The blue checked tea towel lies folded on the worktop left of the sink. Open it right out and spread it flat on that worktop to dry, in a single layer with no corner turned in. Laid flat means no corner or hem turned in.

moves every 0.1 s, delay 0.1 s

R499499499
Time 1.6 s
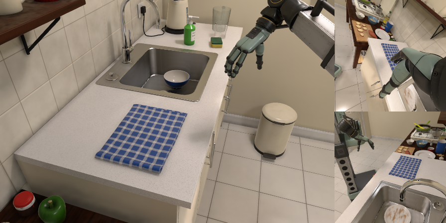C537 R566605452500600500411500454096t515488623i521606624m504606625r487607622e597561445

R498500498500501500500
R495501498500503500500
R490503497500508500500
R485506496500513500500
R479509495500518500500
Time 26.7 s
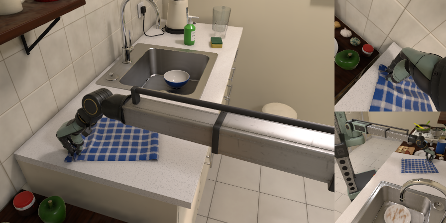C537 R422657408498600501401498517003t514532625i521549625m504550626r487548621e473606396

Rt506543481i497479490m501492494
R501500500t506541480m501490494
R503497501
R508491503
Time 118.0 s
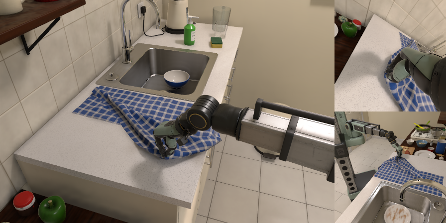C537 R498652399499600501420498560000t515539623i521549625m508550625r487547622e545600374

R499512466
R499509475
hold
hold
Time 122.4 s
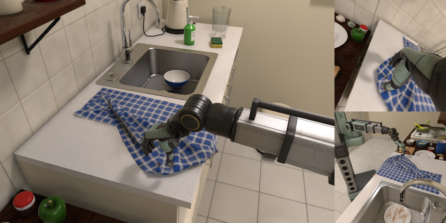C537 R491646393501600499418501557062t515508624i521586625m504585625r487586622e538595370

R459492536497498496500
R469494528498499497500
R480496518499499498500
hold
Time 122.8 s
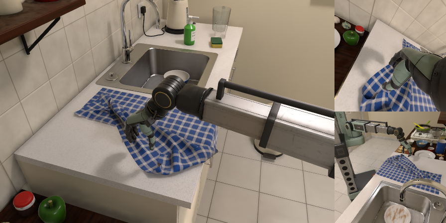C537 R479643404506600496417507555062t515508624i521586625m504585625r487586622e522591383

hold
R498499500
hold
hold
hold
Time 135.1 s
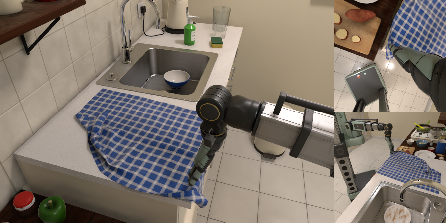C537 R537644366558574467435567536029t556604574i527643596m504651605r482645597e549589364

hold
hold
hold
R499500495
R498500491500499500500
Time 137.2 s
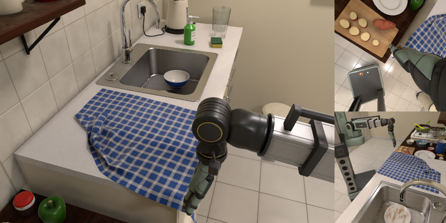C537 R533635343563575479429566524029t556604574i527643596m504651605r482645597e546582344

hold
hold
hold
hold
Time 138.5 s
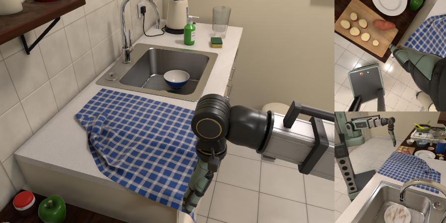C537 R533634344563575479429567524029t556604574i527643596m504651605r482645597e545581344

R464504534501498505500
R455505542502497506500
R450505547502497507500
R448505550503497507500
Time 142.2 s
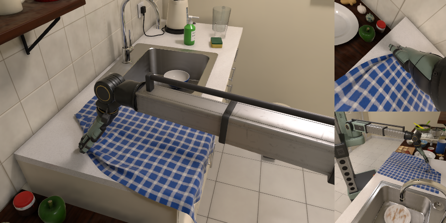C537 R452655407537593493409537518033t556604574i527643596m505659593r482645597e482597399

R476499463500504500500m500496507
R482499462500504500500
R487498465500504500500m500497505
R491492473m500499502
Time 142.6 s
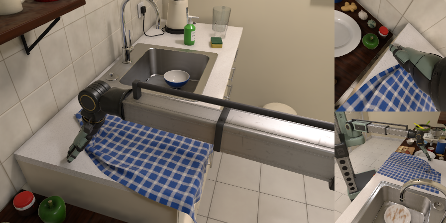C537 R444655396536593491410537521031t556604574i527643596m504655599r482645597e475597390

R495485482500502500500m500499502
R497475490m500498502
R499468495
R500468498m500499501
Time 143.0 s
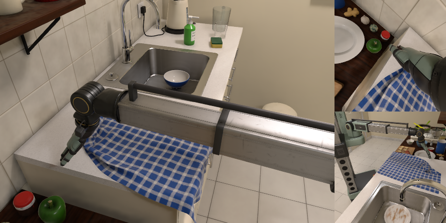C537 R442651391536593491410537523030t556604574i527643596m504653602r482645597e473594383

R500473500
R500483500
R500491500
hold
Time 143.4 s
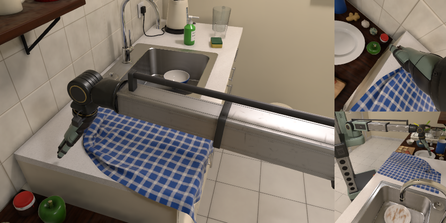C537 R443643390536593491410537523030t556604574i527643596m504653602r482645597e473587383

hold
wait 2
R507500501500498498500
R515502503499495497500
R526504506499491494500
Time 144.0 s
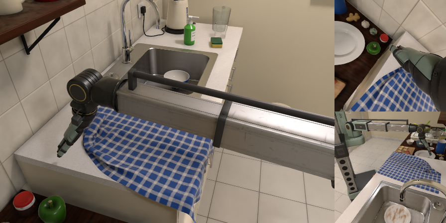C537 R443642390537593491410538523030t556604574i527643596m504653602r482645597e473586383

R535505508498488492500
R540506509498486491500
R541507510499487491500
R536508511499490493500
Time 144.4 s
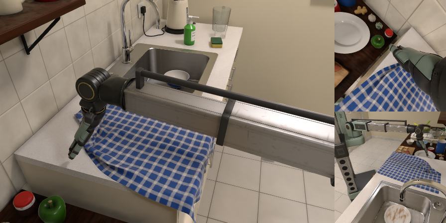C537 R452644393544590494411544513030t556604574i527643596m504653602r482645597e478587386

R528510510500493495500
R521511510
R516512510
R512512509
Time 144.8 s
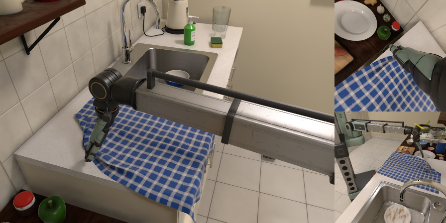C537 R462647396550587498413550504030t556604574i527643596m504653602r482645597e484590390

R510511507
R507508505
R505506503
hold
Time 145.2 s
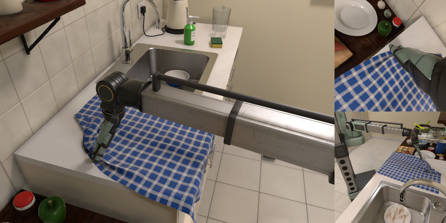C537 R466650399550587498414550504030t556604574i527643596m504653602r482645597e487593392

hold
hold
hold
R498501498m498499502
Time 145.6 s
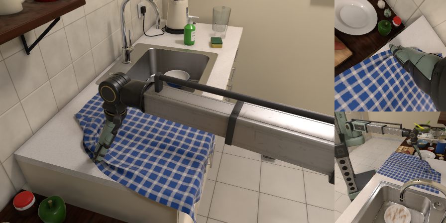C537 R466651400549587498413549504030t556604574i527643596m505654601r482645597e488593392

R495501496500501499500
R489502492500502500500m498498502
R484503488500503501500m499499500
R479503484500503501500
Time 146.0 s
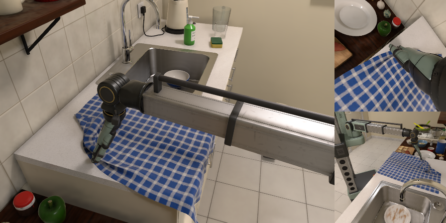C537 R465651399549587498413549505030t556604574i527643596m503653602r482645597e487593391

R477503481500504501500m501499501
R477503479500505501500m502499502
R477503478500506502500
R479504478500506502500
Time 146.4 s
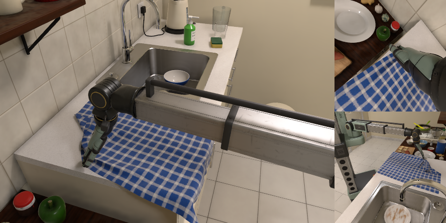C537 R458652393546588496412547509030t556604574i527643596m503654602r482645597e483594387

R481504478500506502500m502499501
R486503482500505503500m502499501
R490501485500505505500m503499501
R495497490501506509500
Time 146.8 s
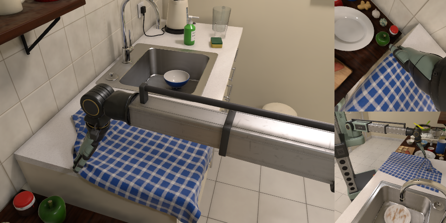C537 R453653387543590494411543515030t556604574i527643596m504653602r482645597e480595381

R499493493502507513500m502499501
R502490495504509516500m500500499
R504489496504509518500m499501499
R504491496504508515500
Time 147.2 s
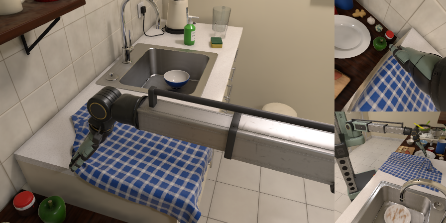C537 R452651385530595493408531522029t556604574i527643596m506652603r482645597e485595378

R503493497503506512500
R502496498502504507500m499500500
hold
R500499499
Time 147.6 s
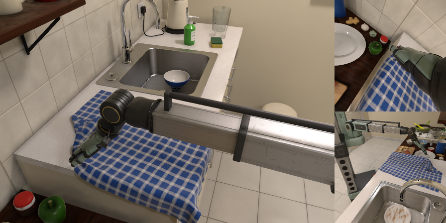C537 R452649384517598494406518529030t556604574i527643596m505654602r482645597e493594374

hold
hold
hold
hold
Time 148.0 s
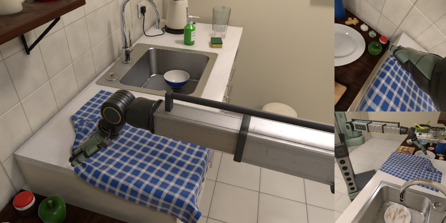C537 R452649384517598494406518530030t556604574i527643596m504654602r482645597e494595373

hold
hold
hold
hold
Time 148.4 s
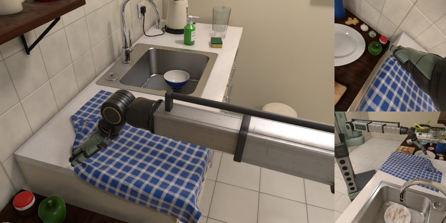C537 R452649384517598494406518530030t556604574i527643596m504654602r482645597e494594373

hold
hold
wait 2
R497499506500499500500
R493499513500498500500
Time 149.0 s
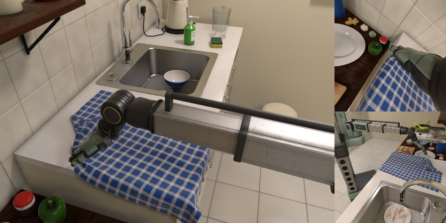C537 R452649384517598494406518530030t556604574i527643596m504654602r482645597e494594373

R486498526500496499500
R480498537500494499500
R476498546500493498500
R474498550500492498500
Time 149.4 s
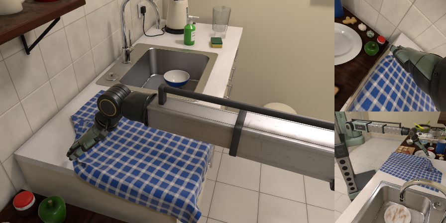C537 R448649392518598495405518526030t556604574i527643596m504654602r482645597e490594380

R475500550500492498500
R477502547500492499500
R481507542500493499500
R486512536500494499500
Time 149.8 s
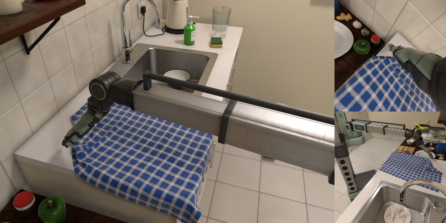C537 R441649407520598497404520517030t556604574i527643596m504654602r482645597e481594395

R493515528500495498500
R501514520500496497500
R508512512499497495500
R512509507499497495500
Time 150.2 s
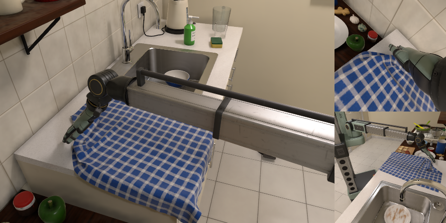C537 R438654416523597497403523512030t556604574i527643596m504654602r482645597e476597405

R514507504499498495500
R513505503500498495500
R512503502500499496500
R511502501
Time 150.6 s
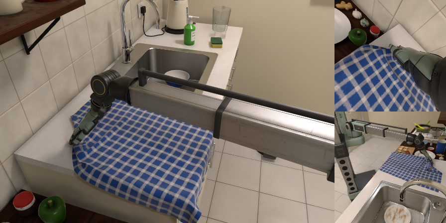C537 R443656418528596497404528510030t556604574i527643596m504654602r482645597e477599408

R509502500500500497500
R507501500
Rm500499501
hold
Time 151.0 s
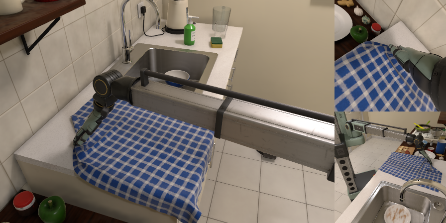C537 R445657418530595497405530509031t556604574i527643596m504655600r482645597e478599409

Rm500497503
hold
Rm500497504
Rm500497504
hold
R500501498
R499501496m500496504
R498502492500501499500
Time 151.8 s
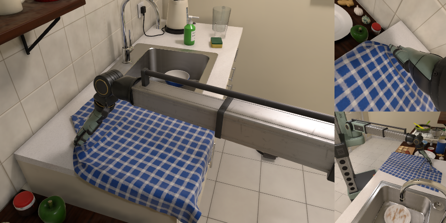C537 R446657418530595497405530509030t556604574i527643596m504655601r482645597e479599409

R496502488500502499500m501496505
R494502484500503499500
R493501481499504498500
R492501480499504498500
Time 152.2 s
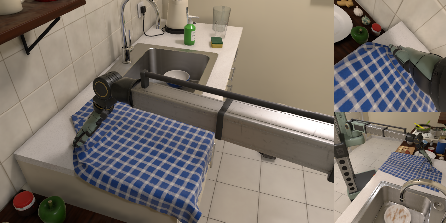C537 R445657416529596497405529511030t556604574i527643596m503654601r482645597e479599406

R492501481m502496505
R493502483500503498500
R494502486m503495505
R496502490
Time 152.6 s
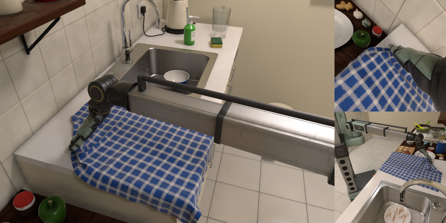C537 R443657410529596496406530515030t556604574i527643596m503654602r482645597e477599401

Rm503495504
R499502497499500498500
hold
hold
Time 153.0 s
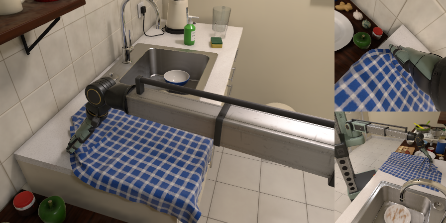C537 R442657408529596496406529517029t556604574i527643596m504653602r482645597e476599398

Rm502497504
hold
R499501498
R495502495499501499500
R490503491499502499500
R482504485500504500500
